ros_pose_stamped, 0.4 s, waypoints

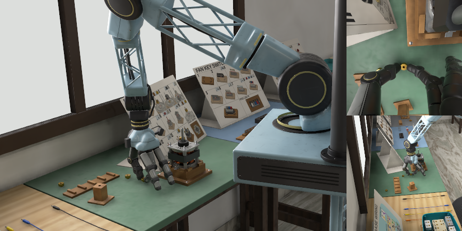R 641 -171 824, 0 0 -100, -92 39 0, 14, tips 0 -21 175, 30 109 169, 0 16 177, -30 110 168. Base. Camera -184 1257 1524, 42 -86 -29, -90 -42 -6
pose: {position: {x: 0.6410, y: -0.1707, z: 0.8242}, orientation: {x: -0.553, y: 0.833, z: -0.001, w: 0.002}}
gripper: {position: 0.0136}
thumb: {thumb_x: 0.0000, thumb_y: -0.0205, thumb_z: 0.1755}
index: {index_x: 0.0303, index_y: 0.1089, index_z: 0.1694}
middle: {middle_x: 0.0000, middle_y: 0.0164, middle_z: 0.1774}
ring: {ring_x: -0.0303, ring_y: 0.1101, ring_z: 0.1682}
base: {forward: 0.0000, left: 0.0000, turn_left: 0.000}

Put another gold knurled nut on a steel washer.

pose: {position: {x: 0.6410, y: -0.1707, z: 0.8382}, orientation: {x: -0.554, y: 0.833, z: -0.001, w: 0.003}}
gripper: {position: 0.0000}
thumb: {thumb_x: 0.0000, thumb_y: -0.0115, thumb_z: 0.1722}
index: {index_x: 0.0303, index_y: 0.1066, index_z: 0.1702}
middle: {middle_x: 0.0000, middle_y: 0.0029, middle_z: 0.1725}
ring: {ring_x: -0.0303, ring_y: 0.0973, ring_z: 0.1751}
base: {forward: -0.0001, left: -0.0001, turn_left: 0.000}
